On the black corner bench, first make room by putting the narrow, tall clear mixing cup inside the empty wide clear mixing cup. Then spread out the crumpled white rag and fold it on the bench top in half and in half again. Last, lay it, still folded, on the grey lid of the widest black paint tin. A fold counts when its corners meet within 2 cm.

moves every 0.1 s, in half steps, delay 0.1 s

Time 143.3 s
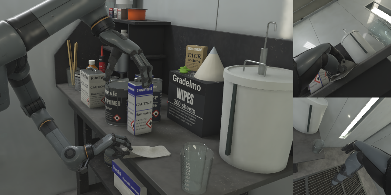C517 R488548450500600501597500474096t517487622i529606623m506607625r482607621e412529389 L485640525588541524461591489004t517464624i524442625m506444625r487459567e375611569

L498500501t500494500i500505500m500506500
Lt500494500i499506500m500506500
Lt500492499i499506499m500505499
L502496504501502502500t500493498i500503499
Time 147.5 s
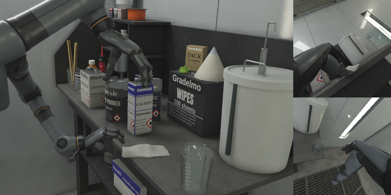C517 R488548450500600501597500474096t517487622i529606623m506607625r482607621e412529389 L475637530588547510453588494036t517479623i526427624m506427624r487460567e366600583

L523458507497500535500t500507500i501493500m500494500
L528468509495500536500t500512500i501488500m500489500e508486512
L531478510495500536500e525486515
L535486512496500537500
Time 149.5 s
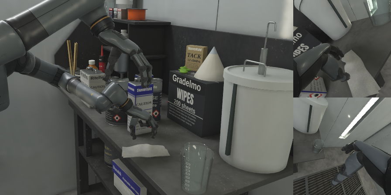C517 R488548450500600501597500474096t517487622i529606623m506607625r482607621e412529389 L502630540511599501401511490061t517492623i527414624m506415624r487460567e399582590

L536534516499512512500
L520530508498506505500
L505532502499504503500
L500534500
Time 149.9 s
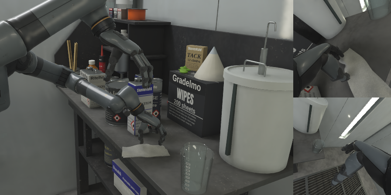C517 R489548450500600501597500474096t517487622i529606623m506607625r482607621e412529389 L510637543501600500400501500062t517492623i527414624m506414624r487460567e405582587

L500534500
L500528500t500503500i500498500m500498500
L500518500i500497500m500496500
L501516502m500496501
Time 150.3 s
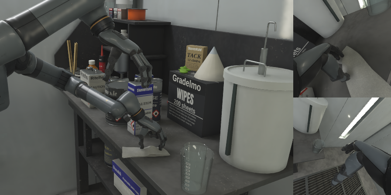C517 R488548450500600501597500474096t517487622i529606623m506607625r482607621e412529389 L510643543502600500400502501062t516493623i527415624m506415624r487460567e405584586

L504516503t501507500i501493500m500493501
L505516502t501504500i500496500m500495501
Lt501509500i501491500m500489501
L501516502499496503500t501506500i500495500m500492501
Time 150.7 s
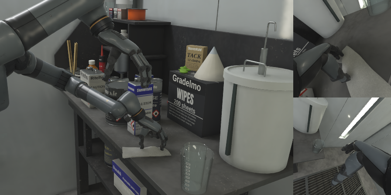C517 R488548450500600501597500474096t517487622i529606623m506607625r482607621e412529389 L511643543502600500400502501069t516496623i528410625m506412624r487460567e406585585

L499516503499484503500t501509500i501492500m500489501e502508495
L497516504501472502500m500490500
L497516504501466502500t501506499i500495499m500491500
L495516504499464503500
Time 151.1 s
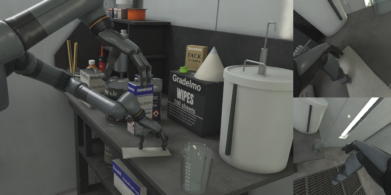C517 R488548450500600501597500474096t517487622i529606623m506607625r482607621e412529389 L511643543503600500400503490082t516502624i528402625m506405624r487460567e406586584

L495516504499464503500t502498501i500502501m500502501
L495516504502466504500t501490502i499507502m500508501r500500497
L495516504502478504500t502486501i499509501m500510500
L496516502t502482501i499509501m500511500r500500497
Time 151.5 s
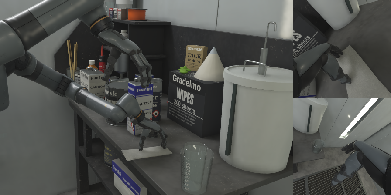C517 R488548450500600501597500474096t517487622i529606623m506607625r482607621e412529389 L511643543503600500406503466082t515502624i528403625m506404624r487460566e407591580

Lt502482501i500508501m500509500r500500497
Lt502488500i500505500r500500497
Lt501495500i500502500m500501500r500500497
Lt501498499i500501499r500500497
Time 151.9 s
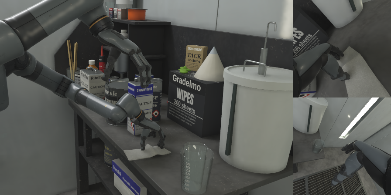C517 R487548450501600501597500474096t517487622i529606623m506607625r482607621e412529389 L510642543502600500407502463062t516491625i527411626m506415624r487460562e408591580

Li500502499m500501500
L496518502t501499499i500500499m500499500
L493516499t501502500m500498500r500500503
L490516498t501508500i500496500m500491501r500501506
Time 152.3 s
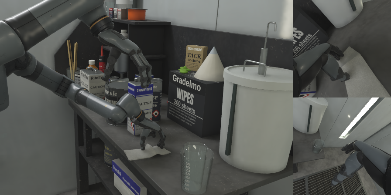C517 R488548450500600501597500474096t517487622i529606623m506607625r482607621e412529389 L510643543502600500407502463062t516492624i527411625m506415624r487460559e408591580

L488516497t501515500i501491500m500486500r500500507
L488516497t501519499i501490500m500483500
L490516498t501514498i501492500m500490500
L496504500t501508498i500495499m500490500
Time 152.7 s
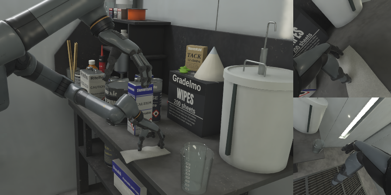C517 R488548450500600501597500474096t517487622i529606623m506607625r482607621e412529389 L508643542502600501407502463084t516503624i528402625m506405624r487460566e407591580

L498484501t501507498m500496500
L497462499500500500500t500495500i499507500m500507500
L491446495501500497500t500485501i499514501m500513501
L478456486504500489500t500485501i499514501m500513501e487486515
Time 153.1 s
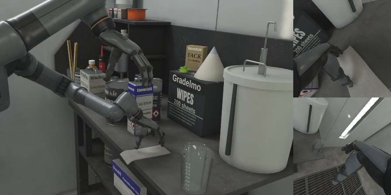C517 R489548451500600501597500474096t517487622i529606623m506607625r482607621e412529389 L508639542502600501407502463093t517509623i529400624m506400624r487460567e406590581

L466472476509498478500t500488500i499512500m500512500
L457486470513496472500t500488500i499511500m500511500
L455492466512496470500t500490500i500504500m500504499r500500499
L454494464512498470500t501475497i499511499m500511498r500500497
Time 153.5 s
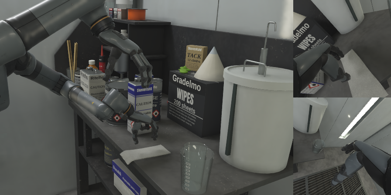C517 R488548450500600501597500474096t517487622i529606623m506607625r482607621e412529389 L502632538515599507409517462058t517492624i527417625m506417625r487460567e402590584

L452496465513498472500t500499500i500502500m500502500r500500501
L451496463512496470500t500494499i500506499m500506499r500500501
L453496462512496470500t499509501i500497500m500497501e482520491
L455498466513498472500
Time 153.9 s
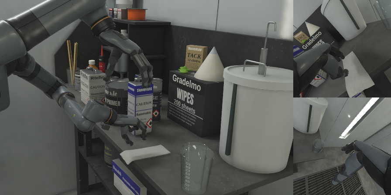C517 R488548450500600501597500474096t517487622i529606623m506607625r482607621e412529389 L493630531537592516416540463041t517480623i526423625m506423624r487460566e395595583

L462498472510498475500
L474500479506498484500t500503500
L491500491504500494500
L499500498
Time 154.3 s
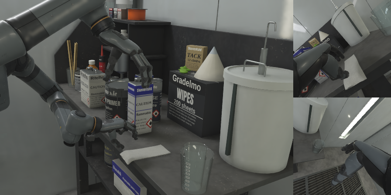C517 R488548450500600501597500474096t517487622i529606623m506607625r482607621e412529389 L485630525552582523425557465047t517485624i526421624m506421625r487460566e393598581

hold
Lt500499500m500501500
L489506496503500492500i500501500
L475516490508498480500
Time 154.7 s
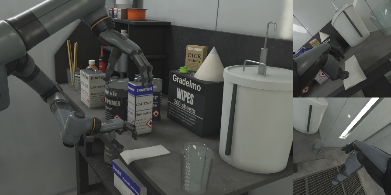C517 R488548450500600501597500474096t517487622i529606623m506607625r482607621e412529389 L485629525553581524426558466048t517485624i526421624m506421625r487460566e393598581

L472524487512498474500
L476526487515498471500
L482526491514500469500
L488526494514500469500
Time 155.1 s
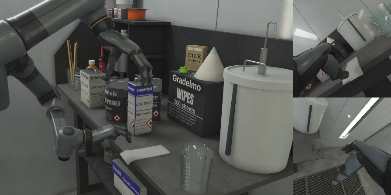C517 R488548450500600501597500474096t517487622i529606623m506607625r482607621e412529389 L480634522567567532440574472046t517485624i526422624m506422625r487460566e391602578

L491528495514500469500
L492528497514500469500
L495528498514500469500
L496528497516500468500
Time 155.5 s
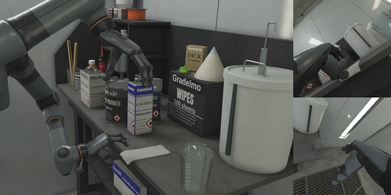C517 R488548450500600501597500474096t517487622i529606623m506607625r482607621e412529389 L478639522581545538459589480046t517485624i526422624m506422625r487460566e391606573

L499526498516500468500
L500526500514500469500
L508522503512500474500e508520465
L515518508507500483500e505516473
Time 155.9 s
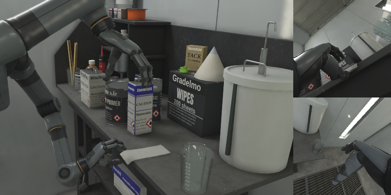C517 R488548450500600501597500474096t517487622i529606623m506607625r482607621e412529389 L479644522589520542482598491046t517485624i526422624m506422625r487460566e394611565

L524512513505500491500e508506485
L528506518
L522502514
hold
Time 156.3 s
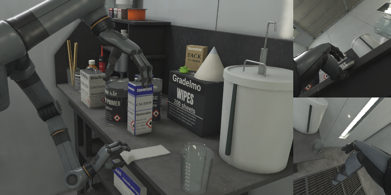C517 R488548450500600501597500474096t517487622i529606623m506607625r482607621e412529389 L484646525590513542488599494046t517485624i526422624m506422625r487460566e396613561

hold
L500498500
hold
Lt500495500i500505500m500505500
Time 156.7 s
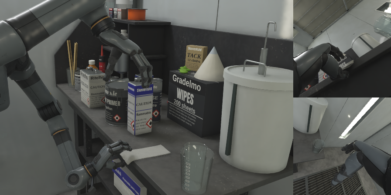C517 R488548450500600501597500474096t517487622i529606623m506607625r482607621e412529389 L484646525590514542487599494046t517485624i526422624m506422625r487460566e396612561

hold
Li500505500m500505500
Lt500496500i500504500m500505500
Lt500496500i500504500m500505500
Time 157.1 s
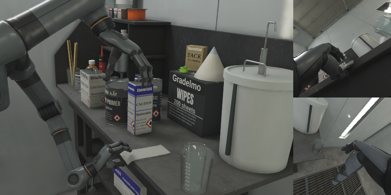C517 R488548450500600501597500474096t517487622i529606623m506607625r482607621e412529389 L484646525590514542487599494037t517481624i526427624m506427625r487460566e396612561

Lt500496500i500504500m500505500
Lt500501500i500504500m500505500
Lt500501500i500504500m500505500
Li500504500m500505500
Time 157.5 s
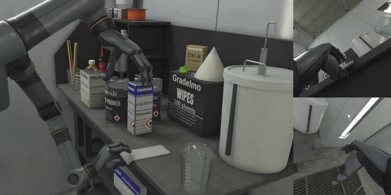C517 R488548450500600501597500474096t517487622i529606623m506607625r482607621e412529389 L484646525590514542487599494031t517480624i525432624m506433625r487460566e396612561

Li500504500m500505500
Li500504500m500505500
Li500504500m500505500
Li500505500m500505500
